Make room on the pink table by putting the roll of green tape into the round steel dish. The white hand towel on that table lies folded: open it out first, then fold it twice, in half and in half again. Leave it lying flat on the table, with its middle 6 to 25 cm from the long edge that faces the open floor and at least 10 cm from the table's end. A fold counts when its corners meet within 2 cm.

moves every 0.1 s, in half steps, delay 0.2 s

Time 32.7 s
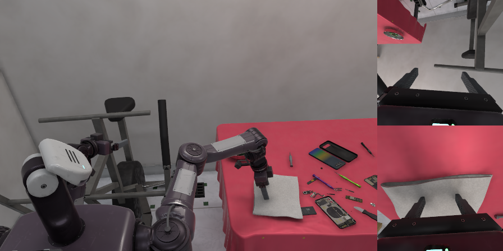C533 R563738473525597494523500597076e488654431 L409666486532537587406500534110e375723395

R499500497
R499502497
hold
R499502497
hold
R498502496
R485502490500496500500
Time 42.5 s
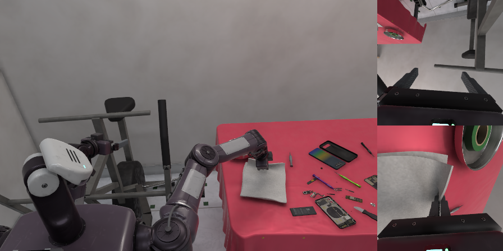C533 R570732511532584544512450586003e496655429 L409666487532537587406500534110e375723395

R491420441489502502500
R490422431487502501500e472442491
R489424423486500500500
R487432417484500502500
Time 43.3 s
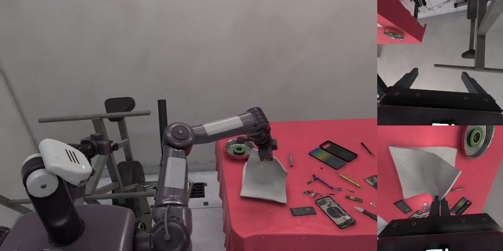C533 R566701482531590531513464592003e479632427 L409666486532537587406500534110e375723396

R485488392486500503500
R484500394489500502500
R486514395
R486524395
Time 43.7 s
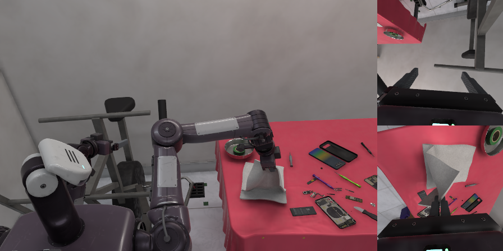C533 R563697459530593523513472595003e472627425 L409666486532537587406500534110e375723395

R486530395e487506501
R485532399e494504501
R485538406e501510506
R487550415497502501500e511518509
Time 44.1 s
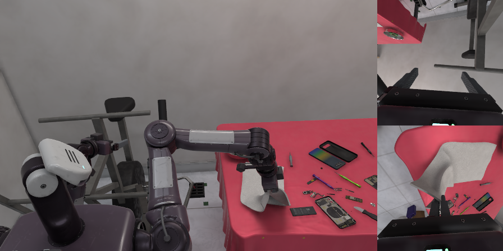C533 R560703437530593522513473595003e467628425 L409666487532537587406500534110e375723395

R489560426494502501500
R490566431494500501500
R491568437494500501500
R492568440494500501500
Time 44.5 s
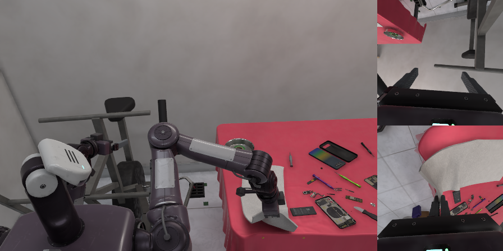C533 R557715420529594520514475596003e469631427 L409666486532537587406500534110e375723395

R490564446496500499500
R490558453
R494550462e524528507
R495542471e521520504
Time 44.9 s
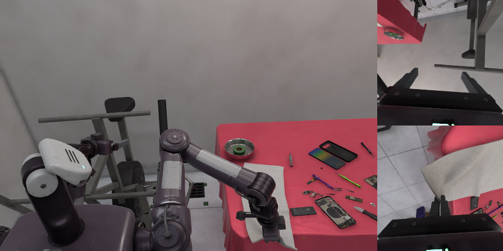C533 R556730408529594517514478597003e475639430 L409666486532537587406500534110e375723395

R497524483
R497506493
hold
hold
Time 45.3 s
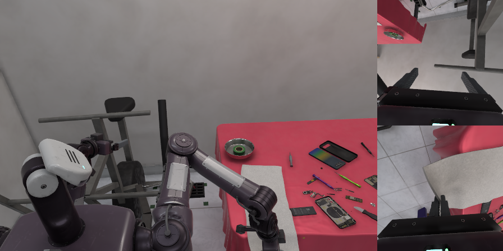C533 R555738403529594517514478597003e480643431 L409666486532537587406500534110e375723395

hold
hold
R501498498
R502498501
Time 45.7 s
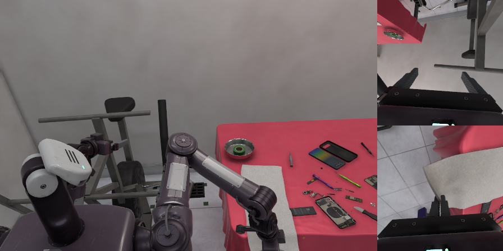C533 R555738403529594517514478597003e480643431 L409666487532537587406500534110e375723395

R502498501
hold
hold
R494498465
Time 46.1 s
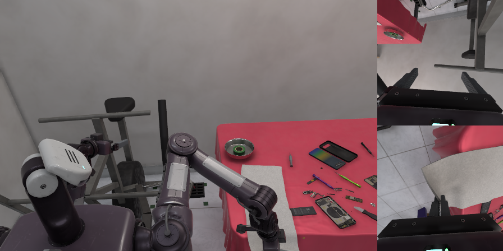C533 R555738403529594517514478597003e481643431 L409666487532537587406500534110e375723395

R491496434
R489496423
R487496425
R489496426e560496485
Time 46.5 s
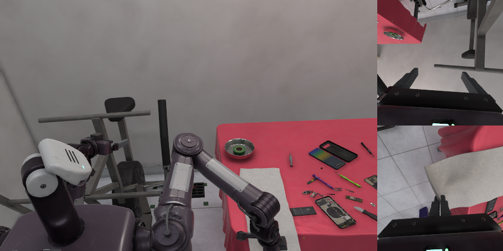C533 R554737394529594517514478597003e485644430 L409666487532537587406500534110e375723395

R490492428e567478475
R492480447e546458473
R494464472e512454482
R499438509e462434489
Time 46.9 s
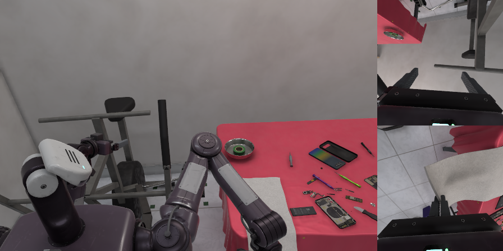C533 R552736379529594517514478597003e499642426 L409666487532537587406500534110e375723395

R504416541500500500500e423432497
R505408554e410456503
R506412559503500499500e413466500
R509426570e418456486
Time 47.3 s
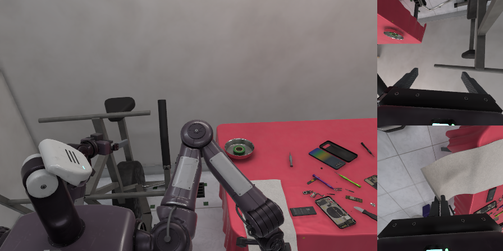C533 R552722383529594518514478597003e494628423 L409666487532537587406500534110e375723395

R510440579503500499500e426464485
R511452589503500499500e438488492
R511462596e450502500
R512468601503500499500e461506501
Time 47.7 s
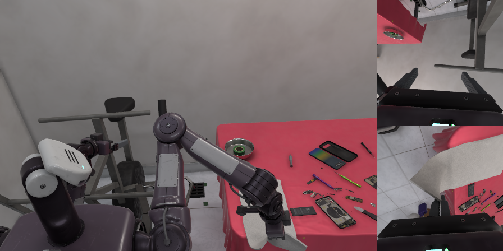C533 R555706399529594519514476596003e476620421 L409666486532537587406500534110e375723395

R512472601e473506501
R512482599e483510503
R512492599498498499500e493514507
R512508599496498499500e504520512
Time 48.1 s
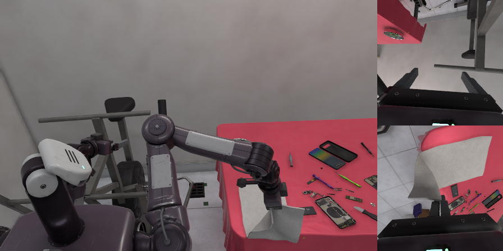C533 R558700422529594520514475596003e467620421 L409666487532537587406500534110e375723395

R512522599493500500500e513524516
R512528599492500502500
R510526590493500500500
R505514554496500499500
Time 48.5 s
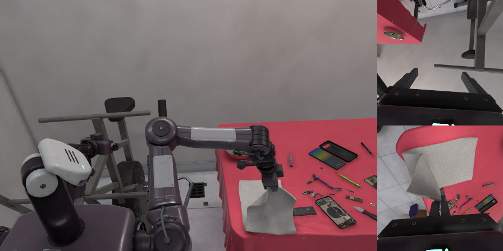C533 R561703444529595516514480597003e468624424 L409666487532537587406500534110e375723395

hold
hold
hold
hold
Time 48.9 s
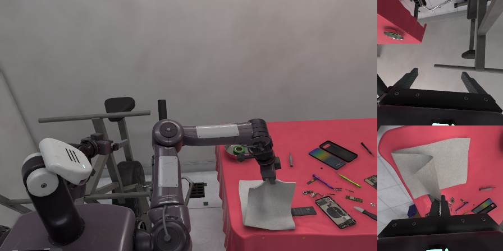C533 R563706454528595513514482597003e472628426 L409666487532537587406500534110e375723395

hold
hold
R499498497
hold
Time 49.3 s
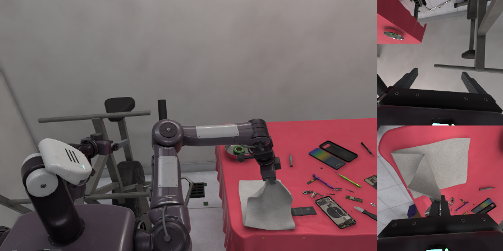C533 R563706454528595513514482597003e472627426 L409666487532537587406500534110e375723395

hold
hold
hold
hold
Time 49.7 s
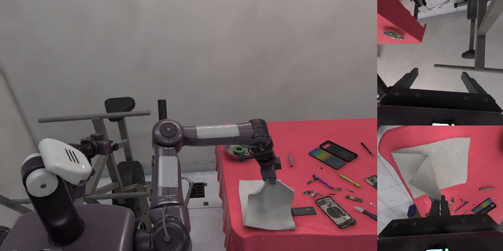C533 R563706454528595513514482597003e472627426 L409666487532537587406500534110e375723395

hold
hold
hold
hold
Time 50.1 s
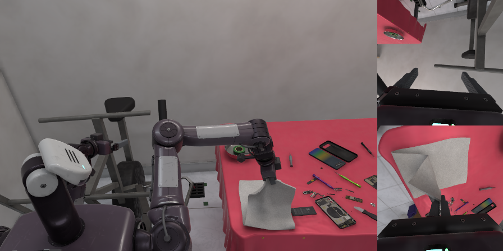C533 R563706454528595513514482597003e472627426 L409666487532537587406500534110e375723395

hold
hold
hold
hold
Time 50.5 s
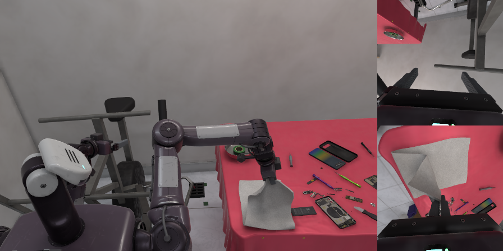C533 R563706454528595513514482597003e472627426 L409666487532537587406500534110e375723395

hold
hold
hold
hold
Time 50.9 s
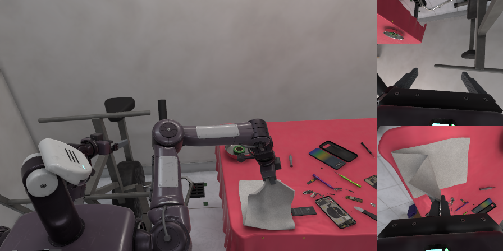C533 R563706454528595513514482597003e472627426 L409666487532537587406500534110e375723395

hold
hold
hold
R504512534497492501500
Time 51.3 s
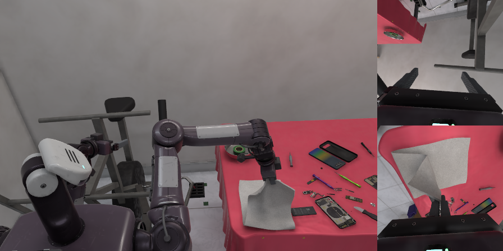C533 R563706454528595513514482597003e472627426 L409666487532537587406500534110e375723395

R510526569494484501500
R510538579496484499500
R504542574498488499500
R495546566
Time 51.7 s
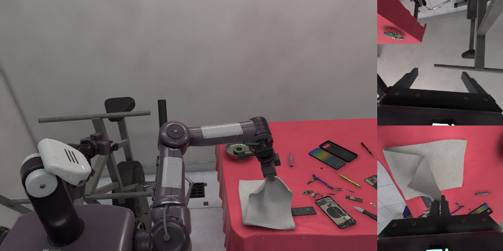C533 R564710464527596513507485599003e476630427 L409666487532537587406500534110e375723395

R491550557e529532507
R491550547
R490548537
R490546527
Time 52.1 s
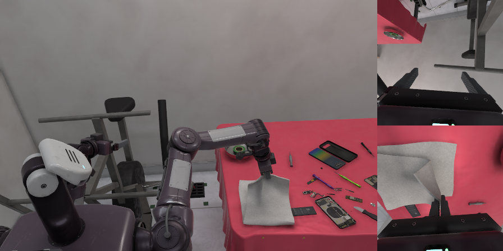C533 R564722478527596513503486599003e483637429 L409666486532537587406500534110e375723395

R490544519
R490534515
R489524509
R488518507
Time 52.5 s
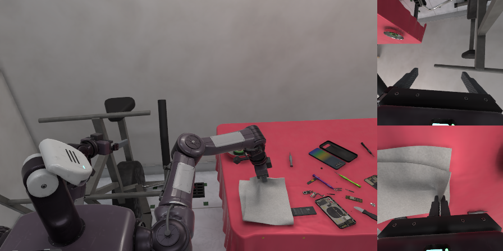C533 R562732484527596513503486599003e486644430 L409666487532537587406500534110e375723396

R488516507
R492508502
hold
hold
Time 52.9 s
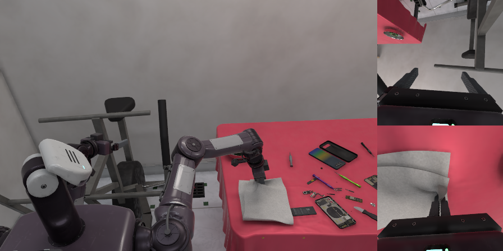C533 R561737486527595513503485599003e486647431 L409666486532537587406500534110e375723396

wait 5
R498498496500500500525
hold
hold
hold
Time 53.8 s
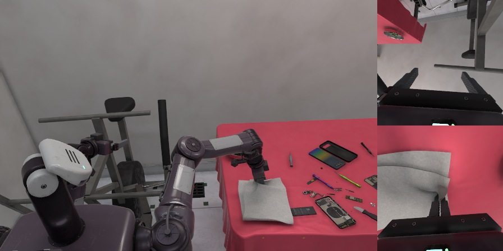C533 R560737486527595513503485599004e485647431 L409666487532537587406500534110e375723396

hold
hold
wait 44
R498484499
R497460498
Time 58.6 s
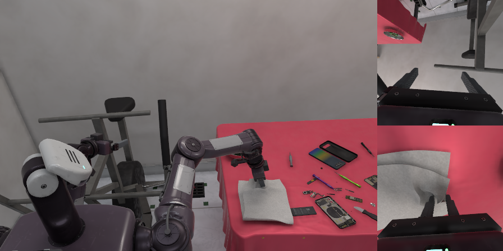C533 R560737486527595513503485599028e485648431 L409666487532537587406500534110e375723396

R494444494
R489442488499498504500
R479446477501498513503e505458489
R468450465505498522500e513448484
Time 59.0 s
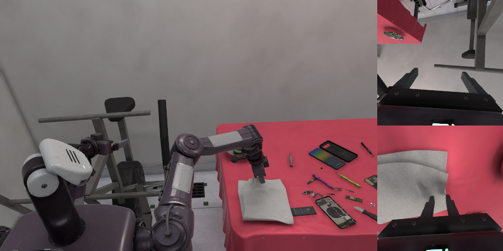C533 R560730486527595513503485599028e484644430 L409666487532537587406500534110e375723396

R459452456505498529505
R457452452505496529500
R466464461503498524500
R482482481
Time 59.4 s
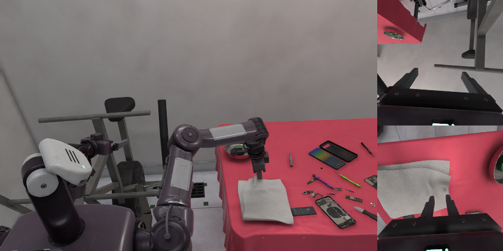C533 R554719479512598516504483599028e485633427 L409666486532537587406500534110e375723395

hold
hold
hold
hold
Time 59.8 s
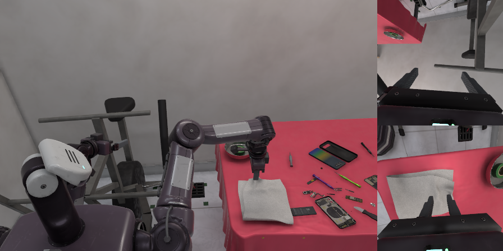C533 R550714474502598518505482598033e486628425 L409666487532537587406500534110e375723395

hold
hold
R502502501502484497500
R504506505504470491503
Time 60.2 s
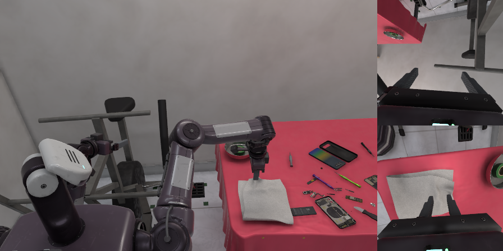C533 R550714474501598518505482598033e486628425 L409666486532537587406500534110e375723395

R504506508503466488500
R504506508503466488505
R504506508502466489500
R504506508502466489500
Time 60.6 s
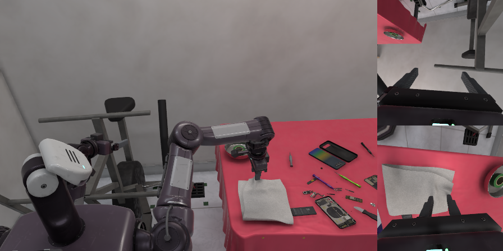C533 R551716476504598520483481597034e485630426 L409666487532537587406500534110e375723395

R504506508503466488500
R503506507503466488503
R503506507503466488500
R503506507502466489500e502512504
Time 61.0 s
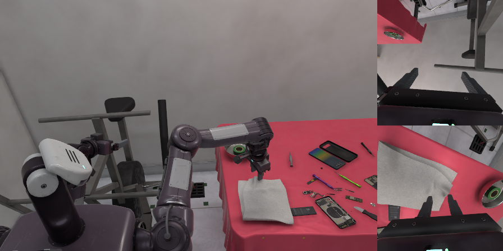C533 R552718478507597523457482588041e483634428 L409666487532537587406500534110e375723395

R505508511502466489500
R507510512505466489504
R507512512503466488500
R506512513503466488500
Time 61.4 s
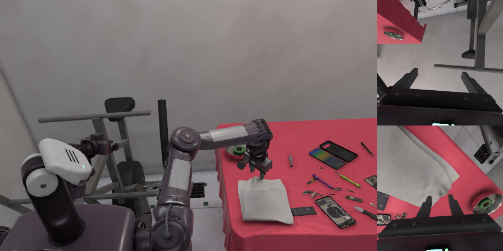C533 R553720481508596527434485573045e483637429 L409666486532537587406500534110e375723395

R504512512503466488500
R503512509502466489503
R503512509502466489500
R503512509505466489500
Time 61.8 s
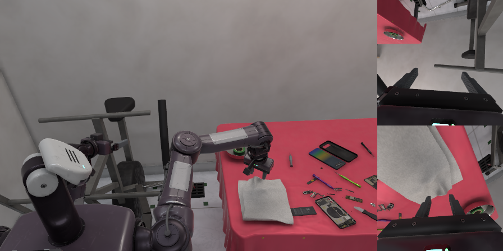C533 R555723484509595531416490553048e484642430 L409666487532537587406500534110e375723395

R500512507505466489500
R499512504502468489503e509514501
R500516507501474491500
R500522507502482494500
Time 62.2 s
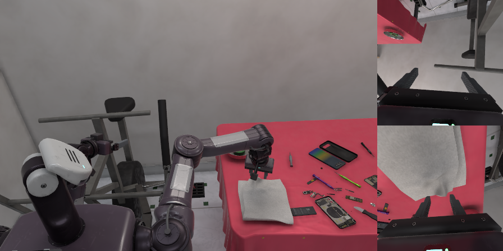C533 R556727486507593535404497529051e485646431 L409666487532537587406500534110e375723395

R498530506502490497500
R497534505
R499530502
R500520500
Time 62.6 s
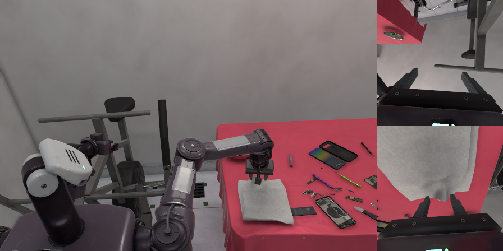C533 R556733488507593537402500517051e486650431 L409666487532537587406500534110e375723396

R498510496
hold
hold
hold
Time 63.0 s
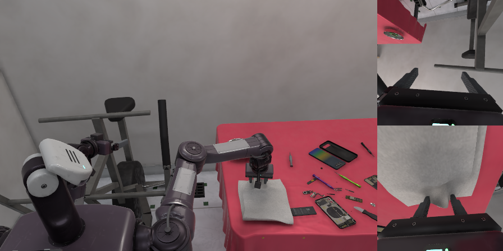C533 R556737488507593537402500517051e487653431 L409666487532537587406500534110e375723395

R498498499
hold
R498500499
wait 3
R498498499500500500511
